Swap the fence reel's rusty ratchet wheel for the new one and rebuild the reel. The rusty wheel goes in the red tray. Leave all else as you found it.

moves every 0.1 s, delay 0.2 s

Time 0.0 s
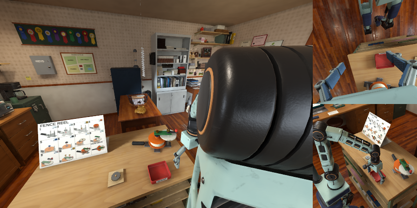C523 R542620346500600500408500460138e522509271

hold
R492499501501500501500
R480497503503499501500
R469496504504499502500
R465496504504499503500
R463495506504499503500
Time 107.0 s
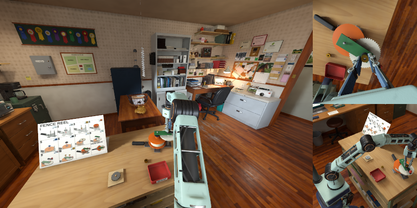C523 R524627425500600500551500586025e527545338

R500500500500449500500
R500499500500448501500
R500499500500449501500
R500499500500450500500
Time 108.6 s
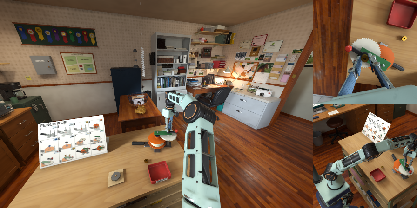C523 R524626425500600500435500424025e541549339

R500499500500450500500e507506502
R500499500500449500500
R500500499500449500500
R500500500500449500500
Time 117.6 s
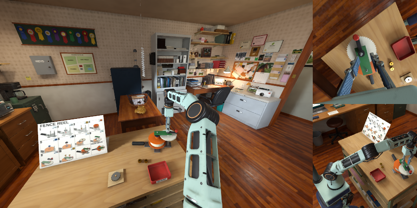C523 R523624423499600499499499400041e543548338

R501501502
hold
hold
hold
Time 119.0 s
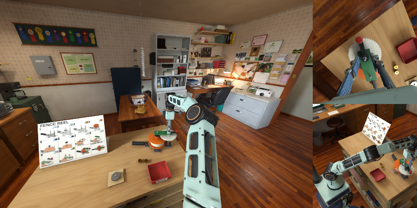C523 R525631425500600500499500400041e544552340

hold
hold
R499500500500500500473
hold
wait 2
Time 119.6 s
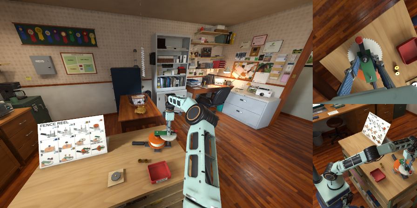C523 R524632425500600500499500400041e544552340

hold
hold
hold
hold
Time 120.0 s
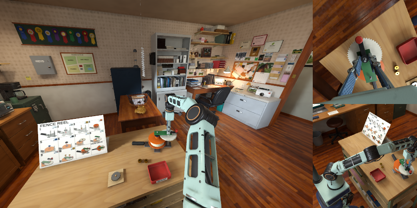C523 R524632425500600500499500400027e544552340

R501499501
R501497501
R501496500
R501495500
hold
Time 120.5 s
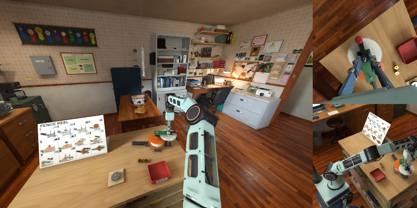C523 R524632425500600499499499400026e544553340

hold
hold
R501497500
R501493500
R501489500
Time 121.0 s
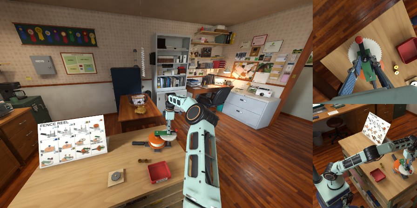C523 R524631425500600500499500400026e544552340

R500487500
R499485500
R499485500
R499489500
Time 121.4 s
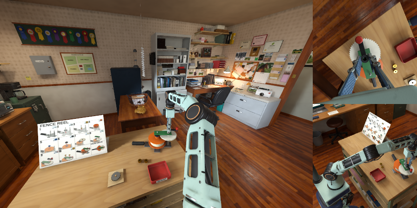C523 R525626425500600500499500400026e543551340

R499494501
R500498500
hold
hold
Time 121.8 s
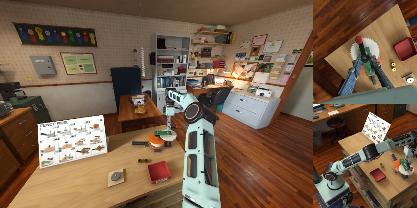C523 R524622426500600500499500400026e542550339

hold
R495496493
R490492483
R482493473
R476497467e505474477
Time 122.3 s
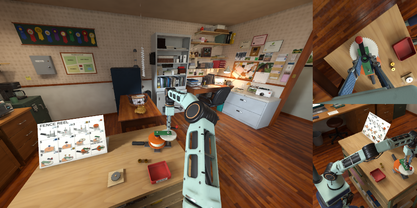C523 R522620422500600500499500400026e542546336

R471501464e503476477
R470503465
R468504465
R466504465
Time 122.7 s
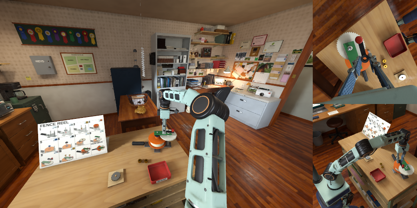C523 R512620409500600501499501400026e543538329

R466505466
R466507468
R466508467
R468508467e491490489
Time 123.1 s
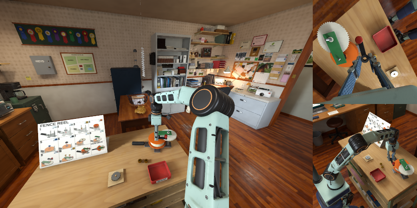C523 R498622394500600500499500400026e539529321

R469509468e491492491
R471512469e490493493
R471515469e489494495
R472518469e488496496
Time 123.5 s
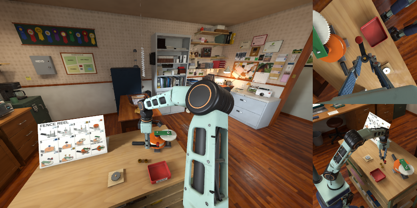C523 R484626380500600500499500400026e535524316

R471523468e487498499
R471528468e486501504
R472532470e485504509
R476535474e484507512
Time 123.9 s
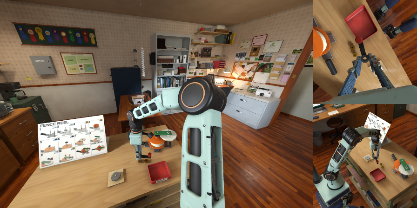C523 R472635366500600500499500400026e529523314

R484537481e486510515
R491537489e489512518
R497535496e491513518
R500532499e492513516
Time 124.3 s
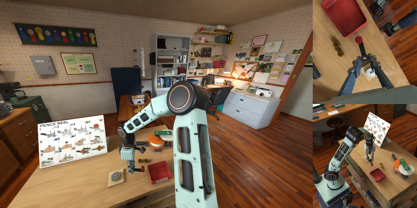C523 R463653356500600500499500400026e521527322

R501524500e494511512
R501515500e496507507
R500507500e498503503
R501502500e499500501
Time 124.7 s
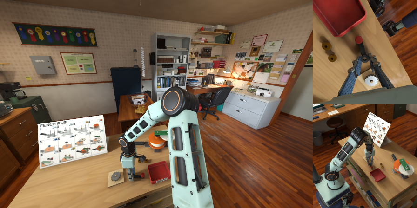C523 R463663356500600499499499400026e518531326

hold
hold
hold
R499501500500500500515
R499501500500500500513
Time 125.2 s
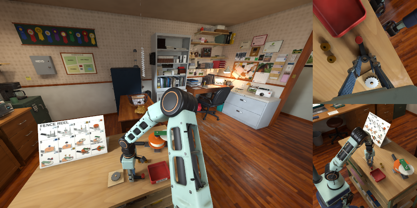C523 R463665356500600500499500400026e518532327

hold
hold
hold
hold
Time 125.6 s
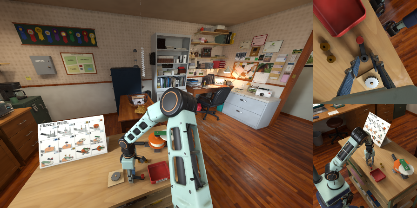C523 R463665356500600500499500400040e518532328

R500490501
R499480501
R500470501500500500504
R502465502500500500505
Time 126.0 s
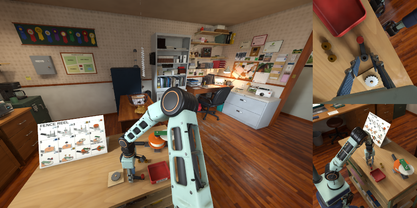C523 R462661356500600500499500400040e519530325

R507464508
R512466515500501500503
R517469523e517496491
R521471529499500500503
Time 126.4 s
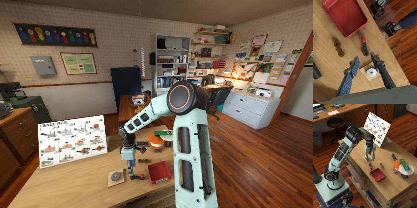C523 R464647359500600501499501400046e522525319

R526473534
R528475537500500500503
R528479537
R527482535
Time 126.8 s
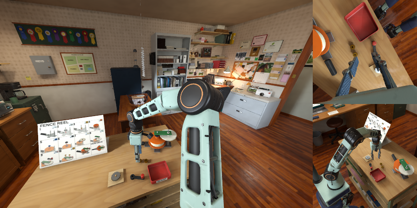C523 R476633373500600500498500400054e531524316

R527485535
R526488535500500499504
R526490536
R525490537
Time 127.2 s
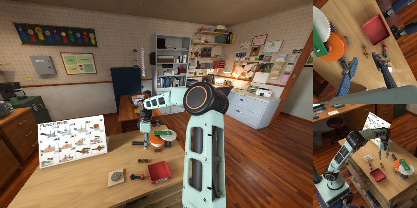C523 R486627387500600500498500400056e534527319

R528491538e509517518
R529492538
R528494537
R526495536501500500504
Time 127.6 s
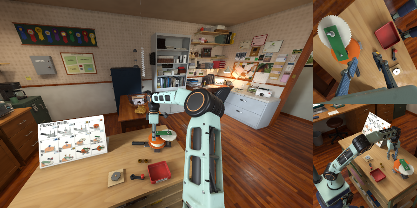C523 R499622405500600499498499400058e538536328

R525497534
R522499531
R516504524
R511510518
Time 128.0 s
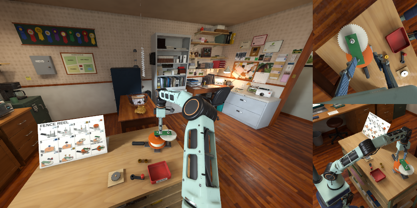C523 R510621420500600499498499400062e538545337

R507514512
R504513508
R501508504
hold
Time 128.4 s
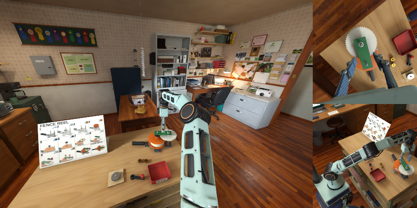C523 R513625425500600499498499400062e537550341

hold
hold
R500503500
R500506500
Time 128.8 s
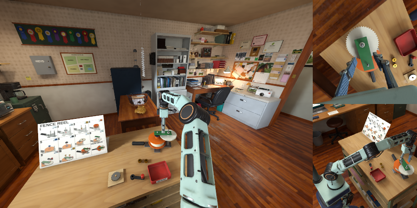C523 R513626426500600500498500400062e537551341

R500510500
R499512499
R499514499
R499513500
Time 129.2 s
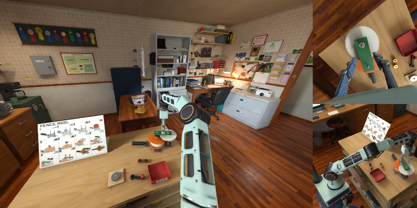C523 R513630426500600500498500400062e538552341

R499510501
R499506501
hold
hold
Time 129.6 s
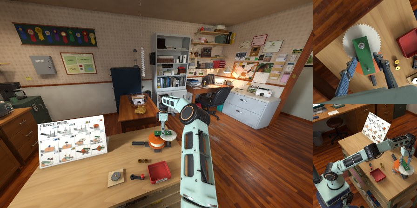C523 R513634426500600500498500400062e538553342

hold
R500499500500500500473
hold
R500500500
hold
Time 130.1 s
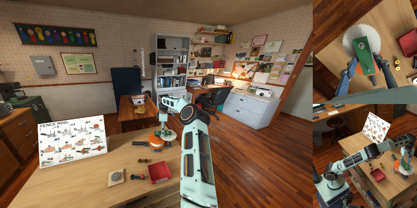C523 R513634426500600500498500400056e538553342

hold
hold
hold
hold
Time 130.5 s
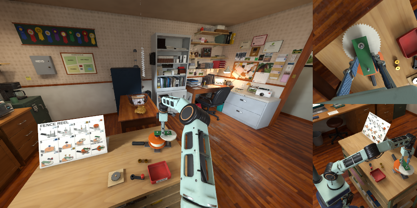C523 R513634426500600500498500400046e538553342

R500499500
R500498500
R500497500
R500497500
R500498500
R500498500
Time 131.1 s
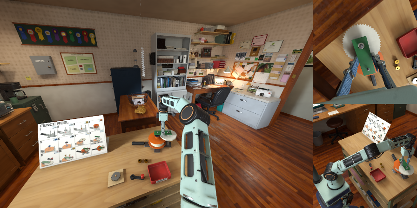C523 R513634426500600500498500400046e538553342

R500498500
hold
hold
hold
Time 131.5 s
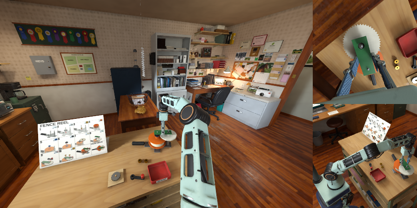C523 R513633426500600500498500400046e538552342

R500497500
R500493500
R500489500e502499499
R500486499e501498498
R500484499
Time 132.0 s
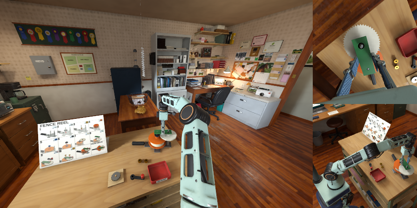C523 R513631426500600500498500400046e538552342

R500484500
R499488500
R500493500
R500496500
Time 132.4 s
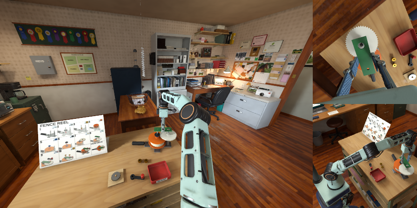C523 R513625426500600500498500400046e537551341

hold
hold
hold
R491497497
R481494494
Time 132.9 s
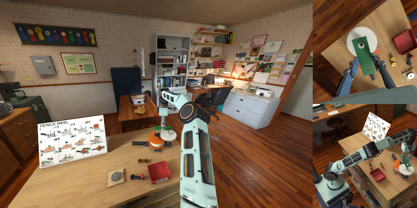C523 R513623425500600500498500400046e537550341

R469494490
R461498487
R454502484
R450504482e484494498
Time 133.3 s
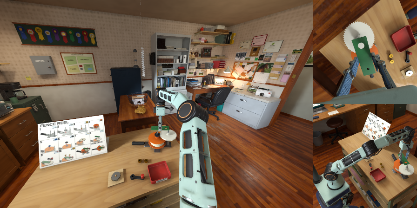C523 R505621423500600500498500400046e534548340

R449504482e483496499
R451504483e481497500
R455506484e481499500
R461507486e483500501
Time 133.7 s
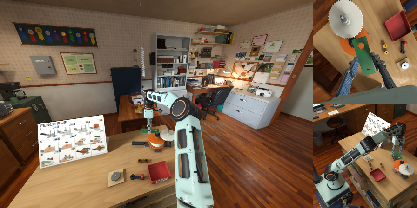C523 R482623415500600500498500400046e524545339

R468508488e486501501
R474511490e489503502
R480520493
R484530495
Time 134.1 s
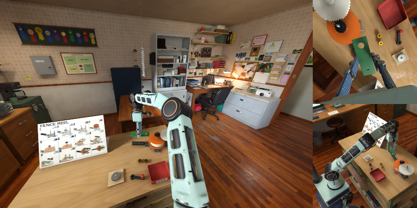C523 R467625409500600500498500400046e519545339

R489541496
R491548496
R495549497
R498546498
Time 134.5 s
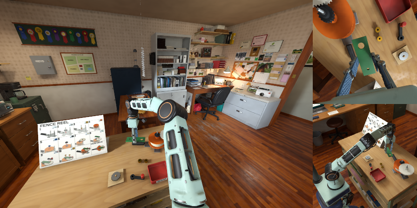C523 R460638407500600500498500400046e515549342

R500539499
R500530500e501514508
R500522500
R500515500
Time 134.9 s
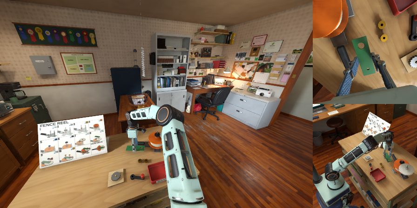C523 R459658406500600500498500400046e514556345

R500508500
hold
hold
R500500500
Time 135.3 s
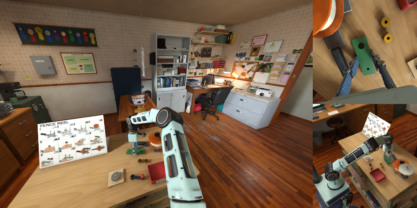C523 R459665406500600500498500400046e514559347

R500501500500500500515
R500501499500500500514
hold
hold
hold
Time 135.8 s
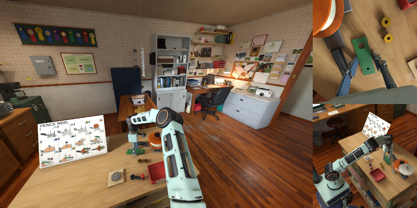C523 R459665406500600500498500400061e514559347

hold
R500491500
R499480500
R499467500
R500459499
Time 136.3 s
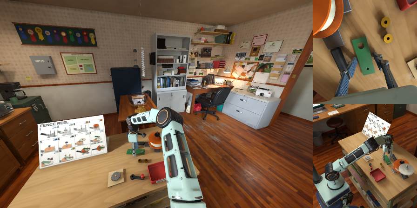C523 R459663406500600500498500400061e514557346

R504453501
R510451504
R516453506e510486491
R519458506e511489493
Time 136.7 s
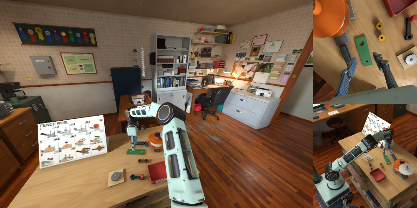C523 R459647406500600500499500400061e515551343

R520467507
R520476508500500500497
R526485510
R532488512500500500494
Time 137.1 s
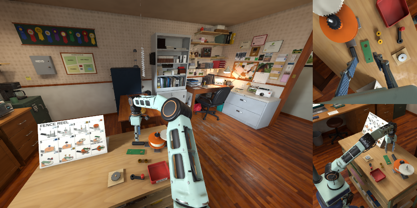C523 R466629408500600500498500400061e519545339

R538490513
R542491512
R546494512
R548496513499500499495
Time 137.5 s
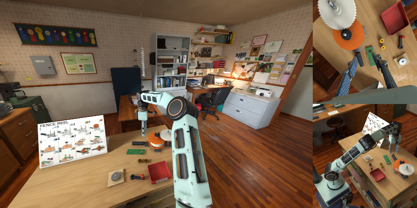C523 R480623413499600501499501400054e525544338

R547498514e519508503
R547498514e520508502
R546498513500500500497e518508501
R543499512
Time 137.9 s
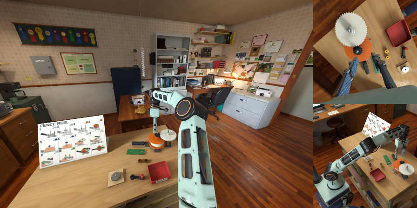C523 R500621419500600500499500400049e533545338

R535504510
R528509507
R519510505
R513509503
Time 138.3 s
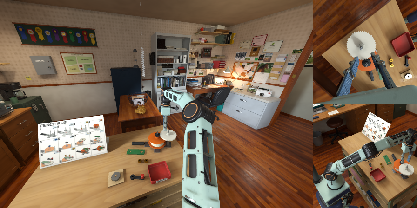C523 R518621424499600499499499400046e540549339

R506505501
hold
hold
hold
